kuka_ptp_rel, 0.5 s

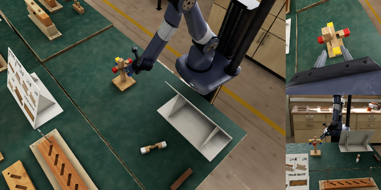R joints 6 39 108 -67 45 -49, 441 -185 982, 9 -66 -75, -99 -14 0, 48. Torso joints 589. Base. Camera 811 547 1902, -30 -47 -83, -84 54 0

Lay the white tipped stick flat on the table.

PTP_REL {A1 -2.95, A2 -0.44, A3 -5.09, A4 6.30, A5 4.03, A6 -5.72}
